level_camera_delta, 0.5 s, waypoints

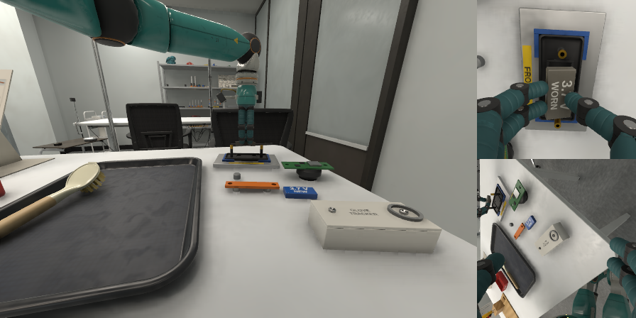R 369 -37 128, -47 77 44, 56 64 -52, 109, tips 0 -64 145, 12 63 146, -12 62 147. L 23 95 515, 0 100 0, 6 0 100, 17, tips 0 17 144, 12 -16 146, -12 -17 145. Base. Head 22 17. Camera 922, 0 29 96, 100 0 0

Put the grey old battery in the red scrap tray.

R500500500500500500501t500500500i500500500m500499500 L492485483499500500485t500495498i500504499m500502500 B500500500 E501500
